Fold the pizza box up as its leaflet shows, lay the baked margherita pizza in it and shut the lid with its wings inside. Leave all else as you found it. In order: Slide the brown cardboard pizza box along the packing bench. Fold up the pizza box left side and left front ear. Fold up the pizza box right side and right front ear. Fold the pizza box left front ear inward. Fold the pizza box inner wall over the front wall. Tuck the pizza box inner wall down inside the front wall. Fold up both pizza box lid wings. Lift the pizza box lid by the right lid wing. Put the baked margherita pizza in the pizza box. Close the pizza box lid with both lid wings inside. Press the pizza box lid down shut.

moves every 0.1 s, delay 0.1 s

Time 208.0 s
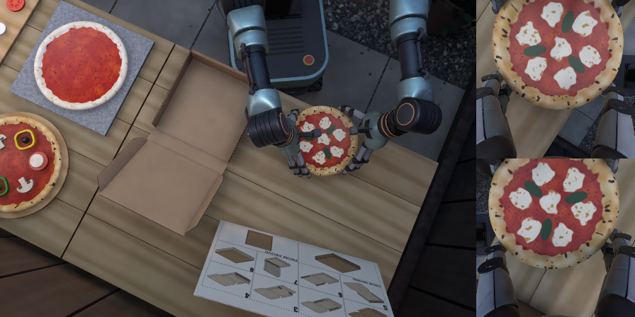C581 R545757301537593505509502400126t500417641i512585641m488579644e505706378 L575756307459591497491499600126t500582641i512417642m488424645e599705386

R501487506 L498488505t500498501i500505502m500498499
R500487508 L498486507m500498499
R500487511 L498486509i500504502
R500488513 L498488512
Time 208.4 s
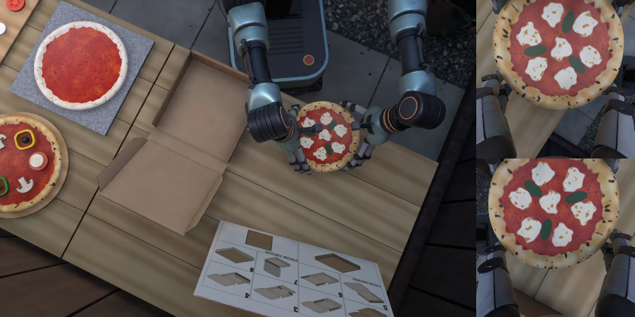C581 R545752303537593505509502400126t500417641i512585641m488579644e505707380 L575752308459591497491499600126t500583641i512418642m488422644e598707387

R500489513 L498489513t500496502i500504502
R500491513 L498490513
R500492512 L498492512
R500494511 L498494511
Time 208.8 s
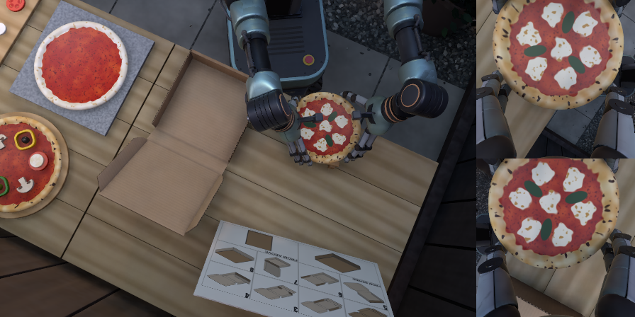C581 R545748309537593505509502400126t500417641i512585641m488579644e506711384 L574747314459591497491499600126t500583641i512417642m488422644e596710391

R500496509 L498495508t500496502i500505502m500501500
R500498507 L498497506
R501498504 Li500506503m500501501
L499497501t500494503i500507503m500501501
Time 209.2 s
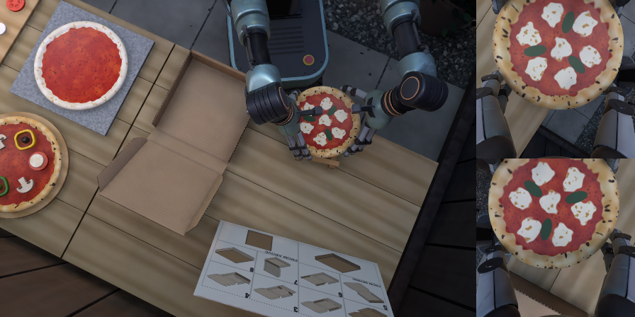C581 R544747312537593505509502400126t500417641i512584641m488579644e507713387 L574746317459591497491499600126t500583641i512418642m488423644e595712394

R501498501 Lt500493504i500508504m500502502
Lt500494503i500507503m500502501
Lt500496502i500505503m500499500
Lt500497501i500505502m500498499 B500500495
Lt500498501i500505502 B500500483
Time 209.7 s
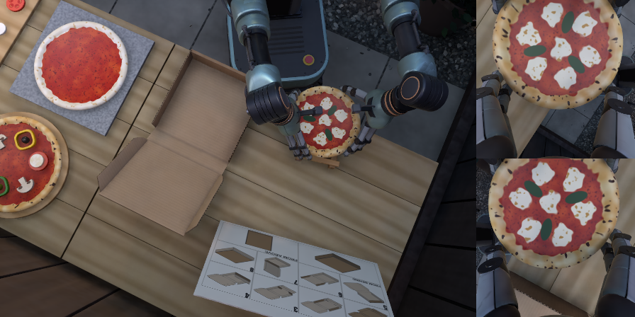C581 R544747312537593505509502400126t500417641i512585641m488579644e507713387 L574746317459591497491499600126t500583641i512417642m488424646e595712394

Li500504502m500498499 B500500468
B500500455
Lm500499499 B500500444
Lt500498501m500499499 B500500436
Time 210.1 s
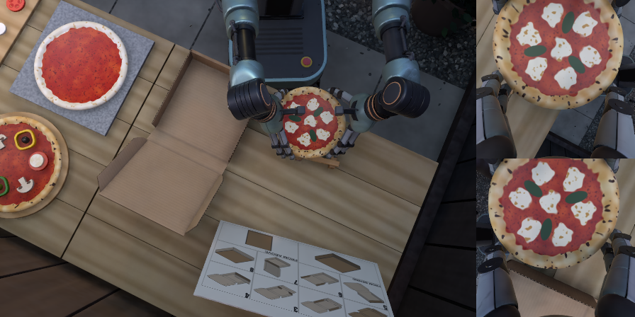C581 R532747312537593502501502400126t500417641i512584641m488579644e501713391 L562746315459591501500499600126t500583641i512417642m488422644e590712390

B500500430
B500500428
B500500428
B500500432
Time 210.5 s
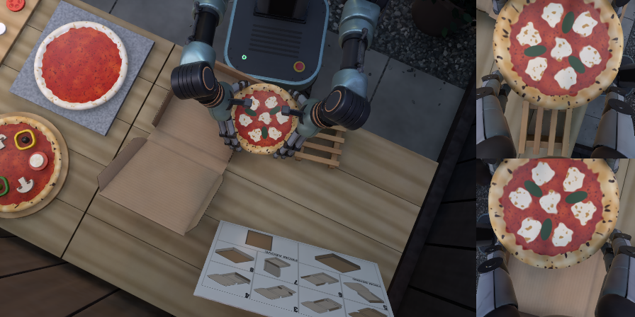C581 R502747318537593494480502402126t500417641i512584641m488579644e489713401 L532746314460591510520499598126t500584641i512417642m488421644e575712382

B500500440
B500500447
B500500459
B500500474
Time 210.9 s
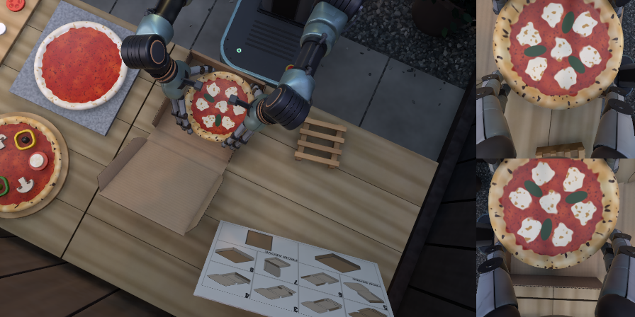C581 R477747329536593487462502408126t500417641i512584641m488579644e479713413 L506746320463591517539499592126t500584641i512417642m488421644e561712378

B500500488
hold
hold
R501501501 L501501501 B500500500
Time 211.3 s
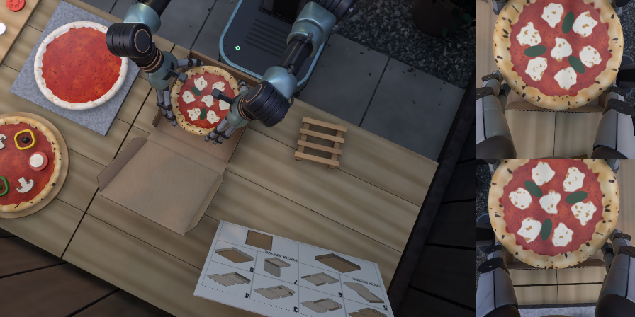C581 R471747332535593486457502410126t500417641i512584641m488579644e477713416 L499746322463591519543499590126t500584641i512417642m488421644e557712377

R500504501 L500504502
R500507501 L499507502
R500508501 L499508501
R501511501 L500510501
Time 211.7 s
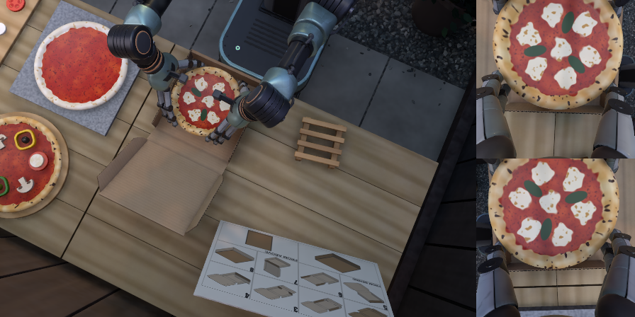C581 R471749332535593486457502410126t500417641i512584641m488579644e477713417 L499748322463591519543499590126t500584641i512417642m488421644e557713378

R501513501 L500512502
R501513502 L500513502
R501513502 L500514502
R501512501 L500513501
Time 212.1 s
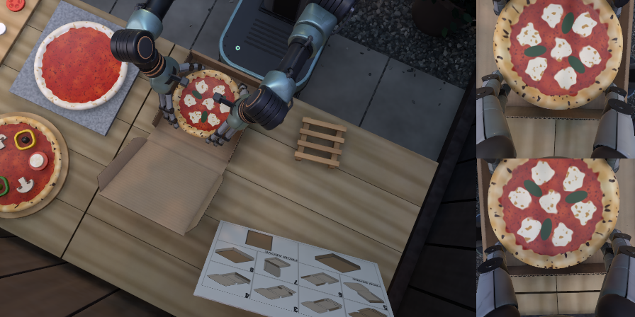C581 R471755333535593486457502410126t500417641i512584641m488579644e477714418 L499754322463591519543499590126t500584641i512417642m488421644e558713378

R501511501 L499511501
R501509501 L499509501
R501507501 L500507501
R501505501 L500504501
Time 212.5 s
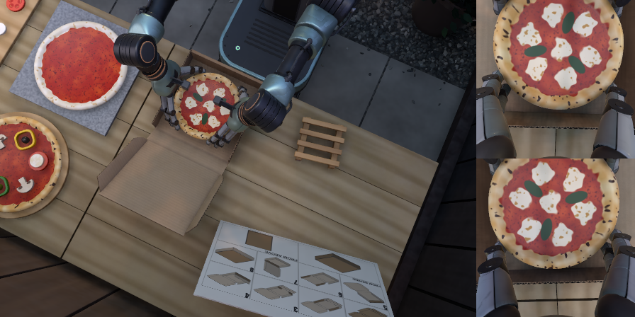C581 R471760333535593486457502410126t500417641i512584641m488579644e477714418 L499760322463591519543499590126t500584641i512418642m488421644e558714378

R501503501 L500502501
L500501501
hold
R501499500
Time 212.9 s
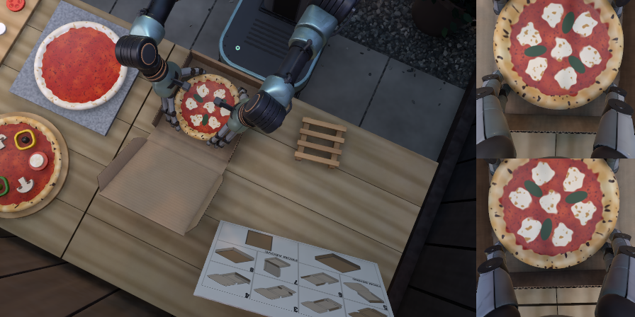C581 R471762333535593486457502410126t500417641i512584641m488579644e477714418 L499762322463591519543499590126t500584641i512418642m488421644e559714378

Li500502501
hold
Lm500497499
Li500503501m500492496
hold
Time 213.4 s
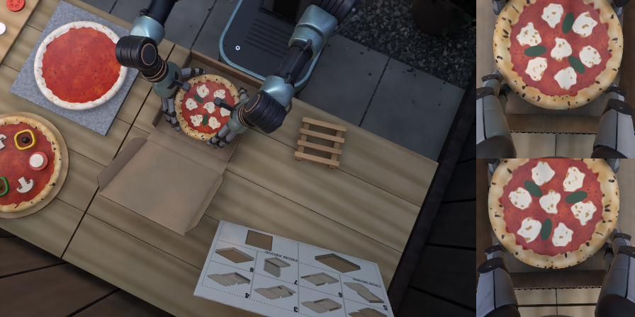C581 R471763333535593486457502410126t500417641i512584641m488579644e477714418 L499762322463591519543499590126t500584641i512417642m488420643e559714378

Lm500492495
Lm500492495
Lm500492495
Lm500494496
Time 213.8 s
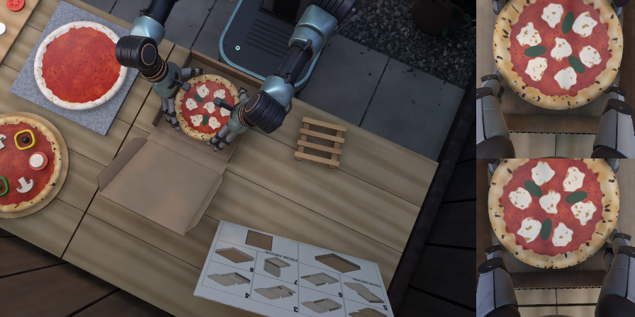C581 R471763333535593486457502410126t500417641i512584641m488579644e477714418 L499762322463591519543499590126t500584641i512417642m488411638e559714378

Lm500495497
hold
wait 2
Ri500495502m500508496
hold
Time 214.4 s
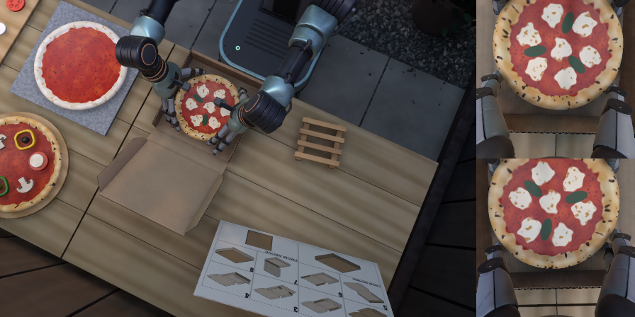C581 R471763333535593486457502410126t500417641i512584641m488579644e477714418 L499762322463591519543499590126t500584641i512417642m488403633e559714378

Rm500508495
Rm500508495
Rm500508495
Rm500507496
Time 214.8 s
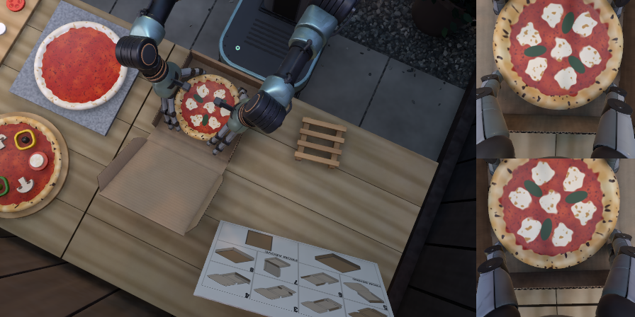C581 R471763333535593486457502410126t500417641i512584641m488589639e477714418 L499762322463591519543499590126t500584641i512417642m488403633e559714378

Rm500506496
Rm500505496
hold
hold
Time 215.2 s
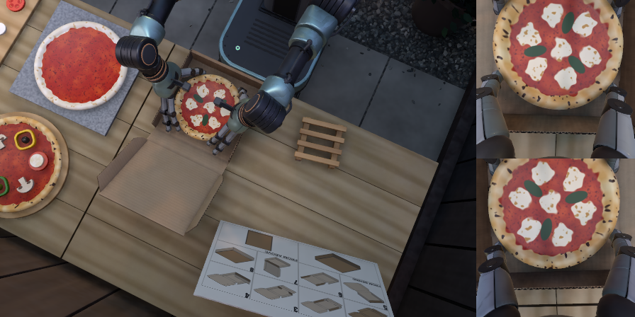C581 R471763333535593486457502410126t500417641i512584641m488597633e477714418 L499762322463591519543499590126t500584641i512417642m488403633e559714378

R501500501 L500500501
R502503501 L500502501
R502503501 L500503501
R501502501 L500503501
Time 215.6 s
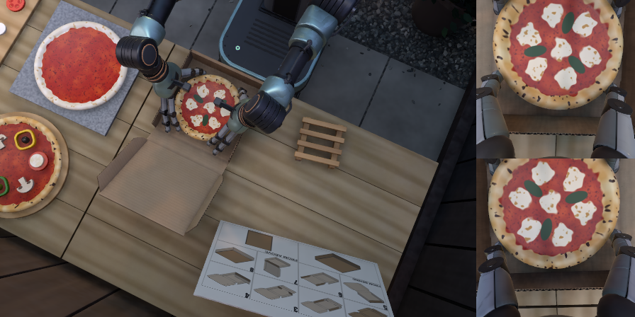C581 R471763333535593486457502410126t500417641i512584641m488599632e477714418 L499762322463591519543499590126t500584641i512417642m488403633e559714378

R501502501 L500502501
R501501500 L500501501
R501500500
hold
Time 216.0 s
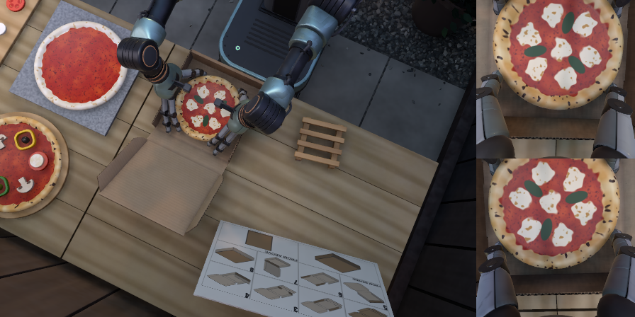C581 R471765333535593486457502410126t500417641i512584641m488599632e476714418 L499764322463591519543499590126t500584641i512417642m488403633e559714378

hold
Rt500502501i500496502 Lt500498501i500502501m500497498
Rt500501501i500499501 Lt500499500i500501500m500499499
Rt500499499i500501499 Lt500501500i500499500m500501501
Rt500498498i500502498 Lt500503498i500498498m500502501
R501498501t500496497i500503497 Lt500504498i500497498
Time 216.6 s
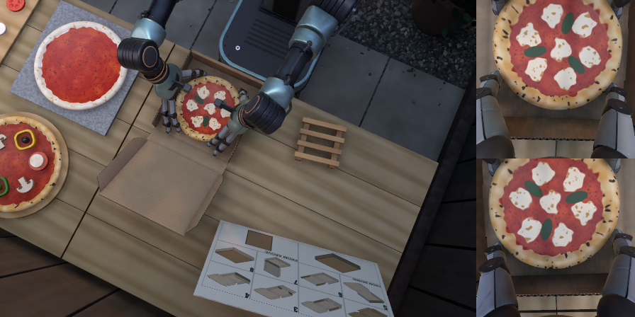C581 R471765333535593486457502410126t500416640i512586640m488599632e476714418 L499764322463591519543499590126t500585640i512416641m488402633e559714378

Rt500495497i500504497 Lt500504497i500496497
Rt500490492i500509493m500502498 Lt500510492i500489493m500497498
Ri500508495m500503498 L501499500i500491494m500496497
Rt500494495m500503498 Lm500496497
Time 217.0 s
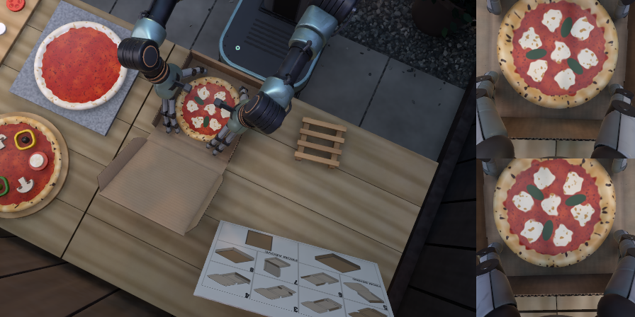C581 R471765333535593486458502409126t500408634i512592635m488600631e477714418 L499764322463591519543499590126t500592635i512409636m488401632e559714378

Ri500502499m500501499 Lt500502498m500497497
Rm500497502 L501499501m500500499
Rm500495503 Lm500504502
Rm500495503 Lm500506503
R500498501 L501498501
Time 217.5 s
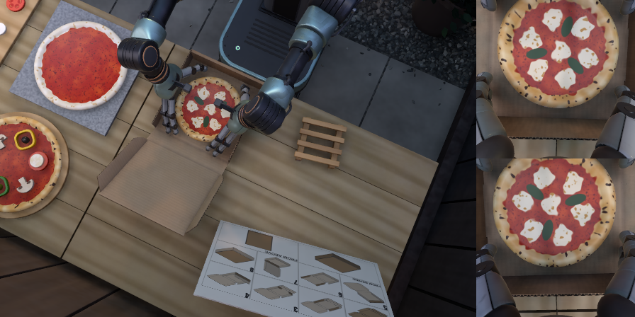C581 R471765333535593486458502409126t500404631i512596633m488600631e477714418 L499764322463591519543499590126t500596631i512405633m488400630e559714378

R499496501 L502497500
R498492501 L502493499
R497488501 L503488498
R496484502 L504483498
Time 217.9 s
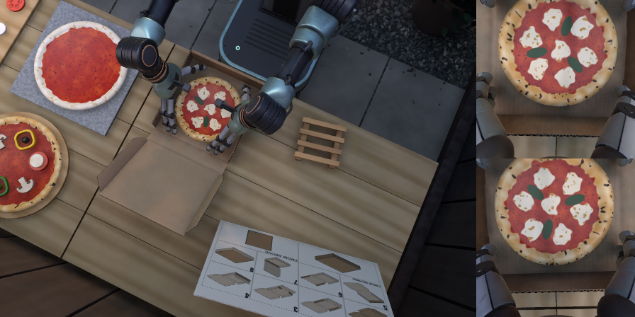C581 R471764333535593486458502410126t500404631i512596633m488595633e476714418 L499763321463591519543499590126t500596631i512405633m488406633e559714378

R495481503 L506480498
R494478504 L507478498
R493477504 L508477497
R492478505 L509478497
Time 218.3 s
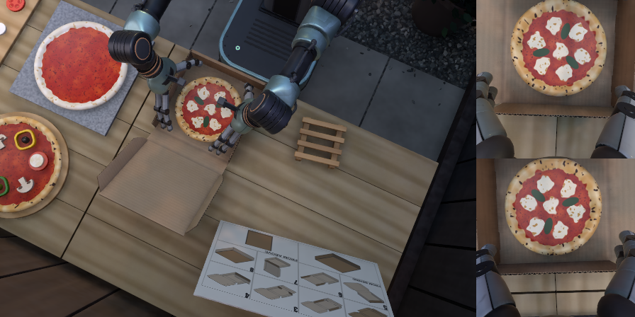C581 R468756334535593486457502410126t500404631i512596633m488595633e475714418 L502755320463591518543499590126t500596631i512405633m488406633e560714377

R492481505 L509481497
R495488504 L506489499
L502496500
hold
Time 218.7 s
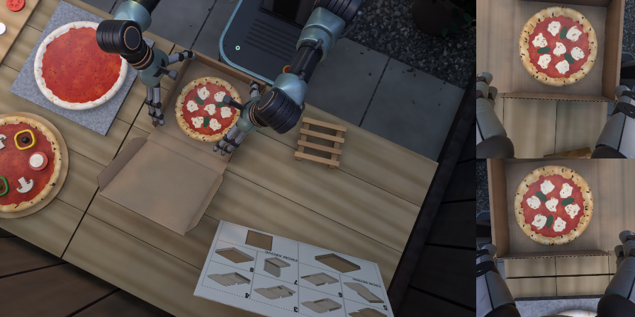C581 R465749335535593486457502410126t500404631i512596633m488595633e473714418 L505748319463591518543499590126t500596631i512405633m488406633e561713375

hold
hold
hold
R496496501496498503500t500508507i500491506m500493505 L503496498495502501500t500491507i500508505m500509506
R492493500491496507500t500512509i500488508m500489507 L506493494489504502500t500487510i500512508m500512509
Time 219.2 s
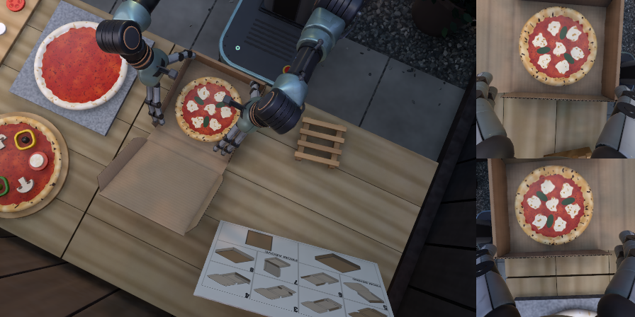C581 R465749335535593486457502410126t500404631i512596633m488595633e473714418 L505748318463591519543499590126t500596631i512405633m488406633e561713375

R491492500489495508500t500513509i500489507 L507492493487505503500t500487509i500511507m500511508
R491491499489495508500t500514509i500488508m500491506 L507492493487505503500t500487508i500513508m500513508
R490493498490495508500t500512506i500488507m500487508 L506493492488505503500t500488506i500512507m500514506
R490493498490495508500t500510503i500488505m500487506 L505493491488505503500t500490504i500511505m500514504
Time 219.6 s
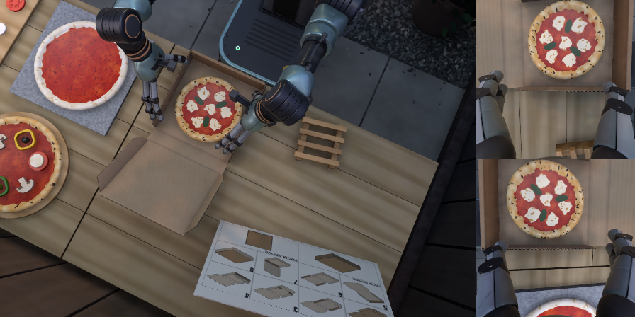C581 R461746335526593474464484408126t500418642i512583641m488585640e474716422 L508745315460592505549516586126t500581642i512418642m488418642e563716378

R491493497490495507500t500508501i500487503m500486504 L504493491487505503500t500492502i500511503m500511502
R492492496489495508500t500504500i500493501m500489501 L503493491487505503500t500495500i500507501
R493492496489495508500t500501500i500495500m500494500 L502493491487505503500t500497500i500505500m500503500
R493492496490495508500t500501500 L502492491487505503500t500499500m500502500
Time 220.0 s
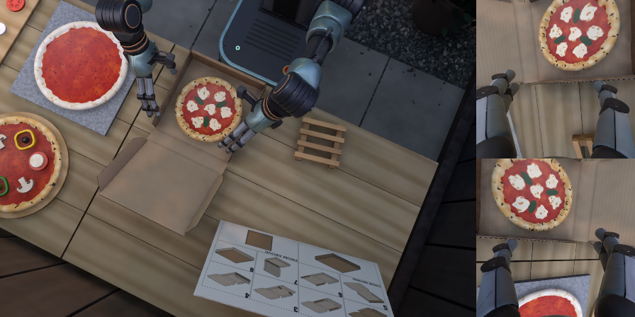C581 R457743333517591462475466409121t500430645i512568647m488568647e475719425 L509743311456589491554534577120t500570646i512431647m488433647e566718381

R493492495490495508500t500503500 L500492491487505503500t500497502i500508501m500507501
R494493493490496508500t500501501i500499501m500498501 L499493491488505503500t500501500i500501500m500499500
R495492492489496508500t500506502i500494501m500494501 L497492492487505503500t500495501i500504501m500503501
R496491492489495507500t500502500i500498500m500498500 L497492492487505503500t500488502i500508502m500507502
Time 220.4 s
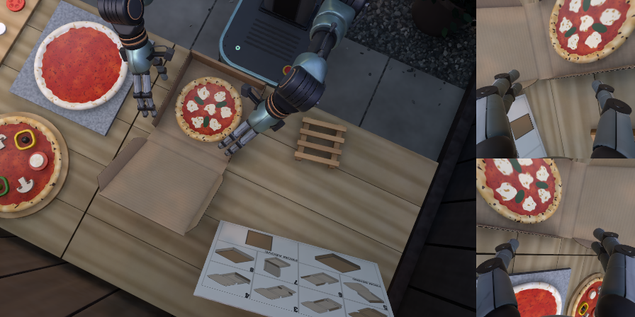C581 R454740331510586449486451414116t500432646i512566647m488565647e476720428 L509740306450584478558551564113t500568647i512437647m488438647e568720384

R496491492489495507500t500506501i500496501m500496501 L496491492487505504500t500499500i500499500m500500499
R496491491490495508500t500498498i500503499m500504499 L496491491488505504500t500503498i500496499m500496499
R496492490490495508500t500498499 L496491491488504503500i500494498
R495491490489495508500 L496491490487504503500m500496499
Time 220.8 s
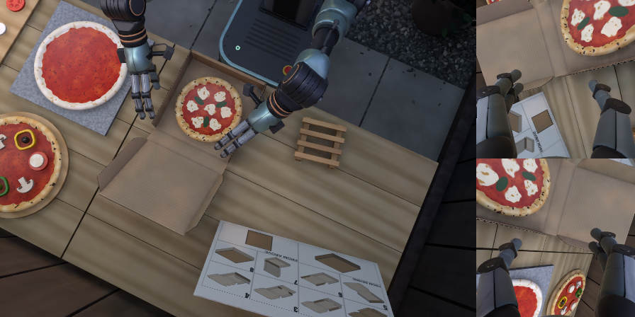C581 R452737328505578438497438421108t500436647i512562648m488562647e477722431 L508738303445577468559563551106t500562648i512439648m488440648e569722386

R494491490489495508500 L495491489487505503500
R494491489489495508500i500501500 L494490488487505503500t500501500
R494492488490495508500 L494490487487505503500
R494492487489495507500 L494491487487505503500
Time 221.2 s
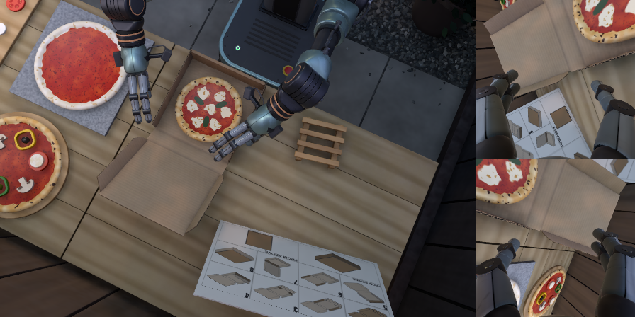C581 R450734323502568427512427432114t500434646i512565647m488565646e477722432 L506735297439568459559574534114t500566646i512435646m488435647e570722387

R494492487489495507500 L494492487488505503500
R494492487489495508500 L494492486487505504500
R493493486490496508500 L493493486487505504500
R492494484490495508500 L492494485487505503500
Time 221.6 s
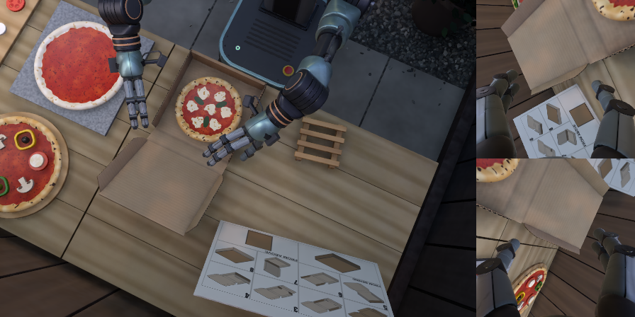C581 R447731317500556417525420446115t500434645i512566647m488566646e474722432 L503732291432556452557581514115t500567646i512435646m488434646e572722385

R492495483489495507500 L492495484487505503500
R492496482489495507500 L491496483487505503500
R492497480489495508500 L489497481488505503500
R492497477489495508500 L487497479488505504500
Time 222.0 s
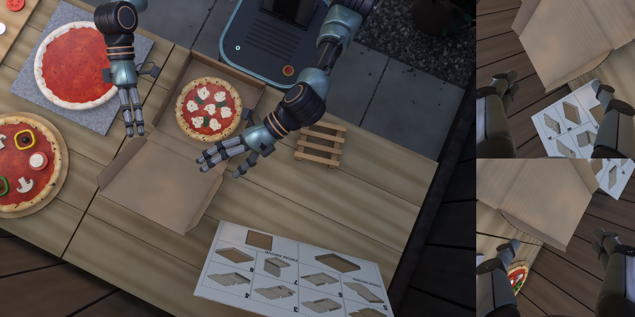C581 R443729309501542409538416461115t500434645i512566647m488566646e471720430 L499730283426542448553584493115t500567646i512435646m488434646e572720381

R493498475490495508500 L485497478487505504500
R493497473490495508500 L483498476487505503500
R492498471489495508500 L482498475487505503500
R492499471490496507500 L484498477488504503500
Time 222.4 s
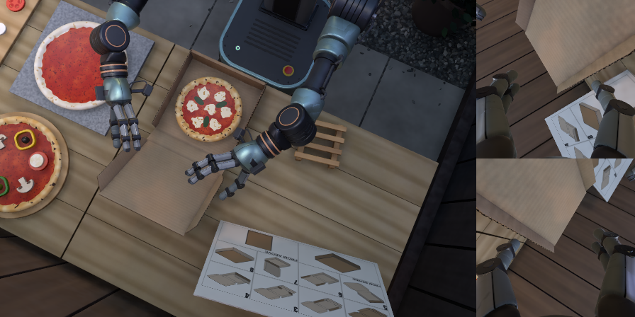C581 R439729297505526404553417480115t500434645i512566647m488566646e466715423 L491729271419527448546584471115t500567646i512435646m488434646e569714372

R496498481494498505500 L489498486493502501500
R502496493 L494496496497501500500
R505495500 L496495503
R505495500 L497495505
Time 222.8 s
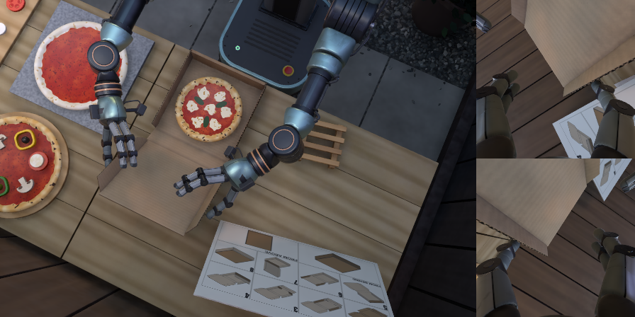C581 R437729288507517402559420490115t500434645i512566647m488566646e462708415 L486729263417519448543581460115t500567646i512435646m488434646e566707364

R504497499 L498497503
hold
hold
hold
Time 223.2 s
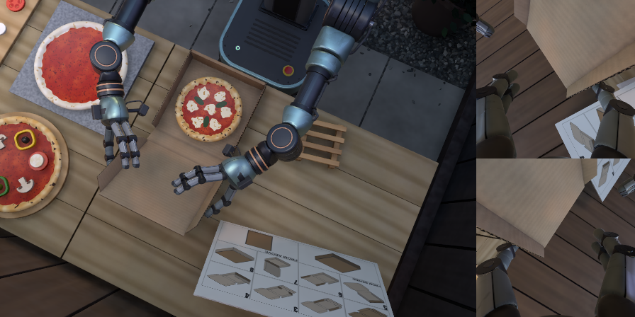C581 R438728287507517402559420490115t500434645i512566647m488566646e462707414 L485729264416519448543581460115t500567646i512435646m488434646e565707364

hold
hold
R501498502 L500498502
L500498502
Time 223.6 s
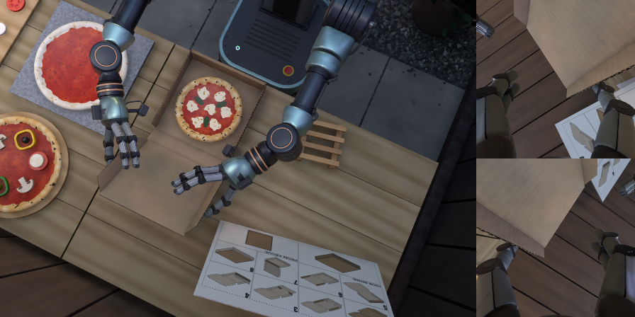C581 R438728287507517402559420490115t500434645i512566647m488566646e462707414 L484728264416519448543581460115t500567646i512435646m488434646e565707364

hold
hold
R501496502 L500497503
R502494503 L500495504
R504494503 L500494505
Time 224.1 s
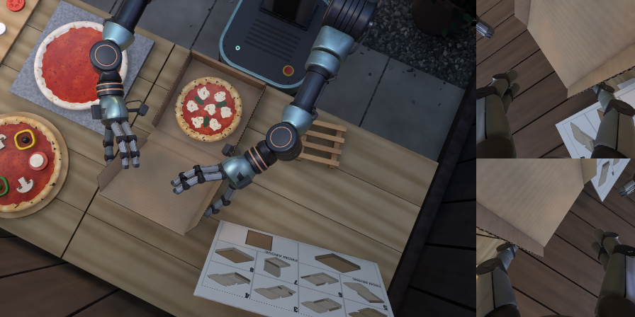C581 R438727287507517402559420490115t500434645i512566647m488566646e463707414 L484728265416519448543581460115t500567646i512435646m488434646e565707365

R506494503 L499494506
R507494503 L498494506
R507495502 L498495506
R507496501 L497496506
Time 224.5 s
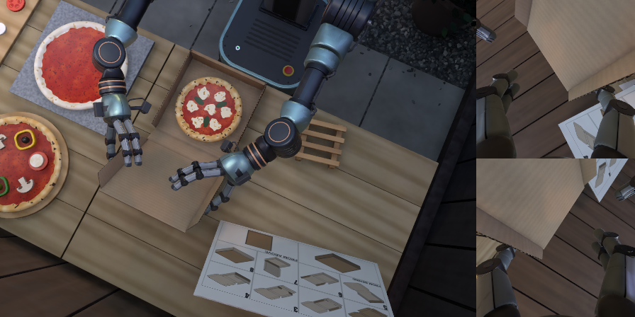C581 R440726288507518402559420490116t500433645i512566647m488566646e464709415 L484726267416519448543581460116t500568646i512435646m488434646e565709366

R507496501 L496497506t500498500
R508497500 L495497506
R508498500t500503501 L495497506
R507498500t500505501 Lt500495501
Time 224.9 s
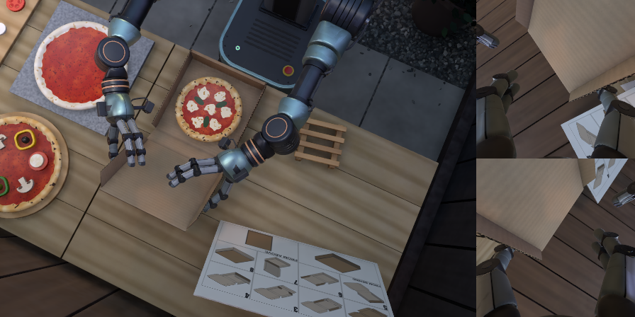C581 R442725288507518402560421490118t500430645i512566647m488566646e466710416 L482725268417519448544580459118t500570645i512435646m488434646e564710368

Rt500506502
Lt500493502
Rt500507502 Lt500492502
Rt500508502
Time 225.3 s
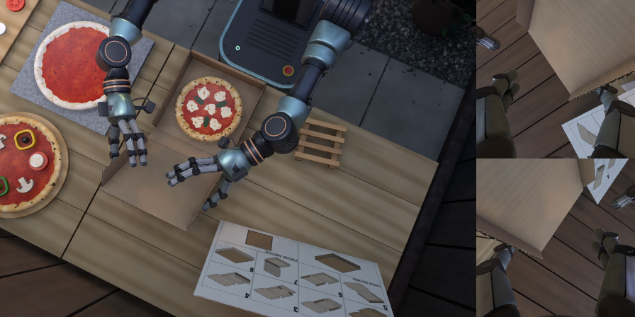C581 R443724288506518402560421489118t500430645i512566647m488566646e466710416 L482725268417519448544580459118t500570644i512435646m488434646e564710368

Lt500492502
Rt500508502 L497498503t500491502
Rt500509502 Lt500491503
Lt500491503
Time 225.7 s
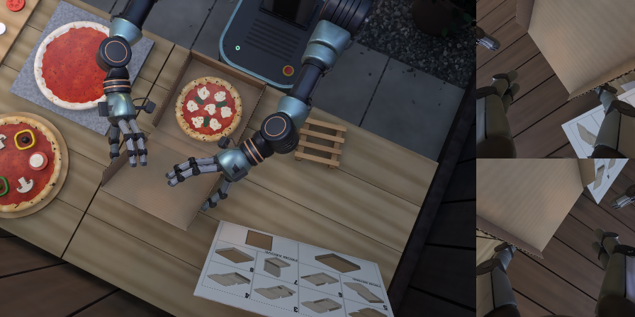C581 R443725288506518402560421489117t500431645i512566647m488566646e466710416 L482725268417519448544580459117t500569644i512435646m488434646e564710368

Lt500491503
Rt500509502
Lt500491502
Rt500509503 Lt500491502
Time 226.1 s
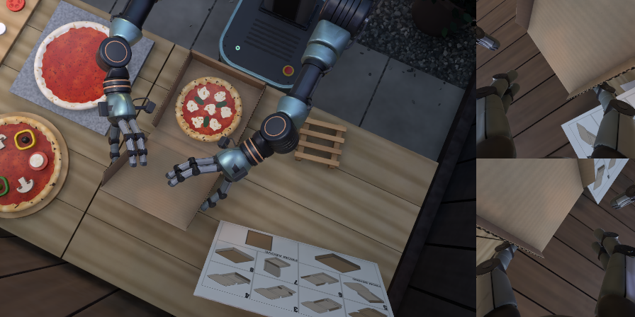C581 R443725288506518402560421489116t500432645i512566647m488566646e466710416 L482725268417519448544580459116t500567645i512435646m488434646e564710368

Rt500509503
R504498500
Rt500509502 Lt500491502
hold
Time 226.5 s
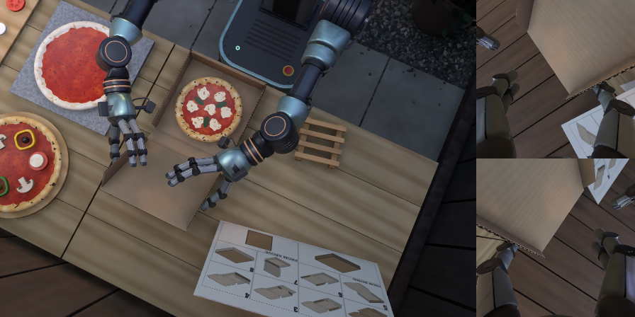C581 R443725288506518402560421489115t500433646i512566647m488566646e466710416 L482725268417519448544580459115t500567646i512435646m488434646e564710368

hold
R505496502 L498495505
R506494504 L499493507501500502500
R508492506 L500492510
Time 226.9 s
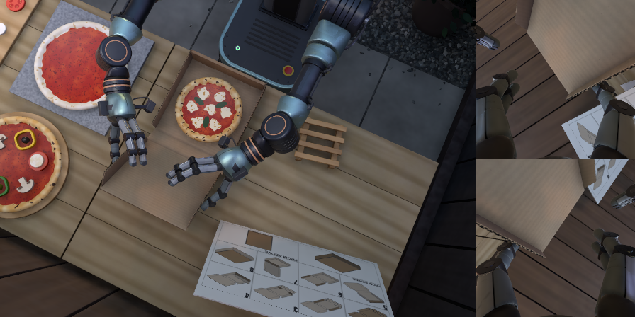C581 R443724288506518402560421489114t500434646i512566647m488566646e467710416 L482725269417519448544580460115t500567646i512435646m488434646e564710369

R509491507498500498500 L501491511500500502500
R509490509 L501490513
R510489510499500498500 L502489515
R510489512 L502489516
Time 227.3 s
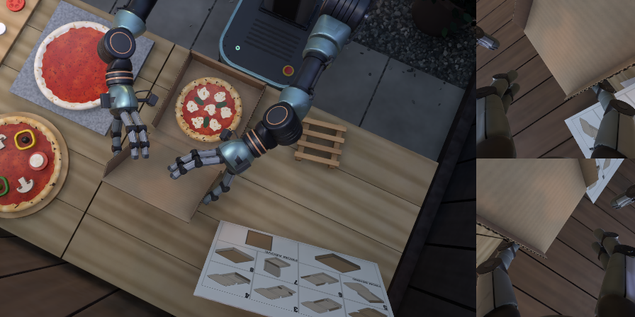C581 R444721291505517402560421489114t500434646i512566647m488566646e469713419 L484722272418519446545580459115t500567646i512435646m488434646e565713373

R510490513 L502490516
R511490513t500507501 L503490516
R511490513 L504491517501501503500
R511491514 L504491518
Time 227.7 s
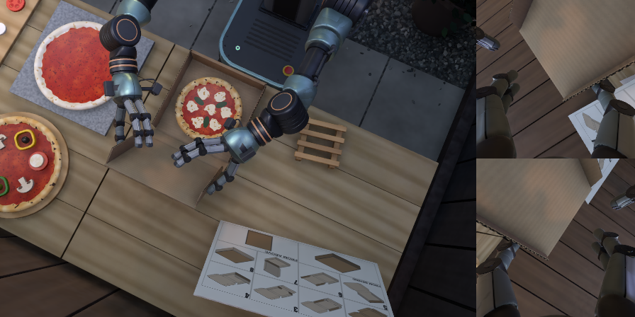C581 R448717297505517402560421489115t500434646i512566647m488566646e472717424 L487718278418519446545580459115t500566646i512435646m488434646e566717378

R511492515498498498500 L504492518
R511493515 L504493517501502503500
R510494514499498497500t500507502 L504494517
R510495513 L504495516501502502500
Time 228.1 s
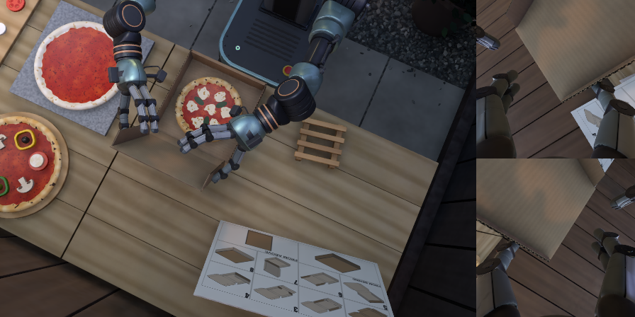C581 R451714304506516402560421490115t500434645i512566647m488566646e475720429 L490715285417517447543580459115t500566646i512435646m488434646e568720383

R509496512499498497500 L503496515502502502500
R507498508 L501497511
R505499503
hold
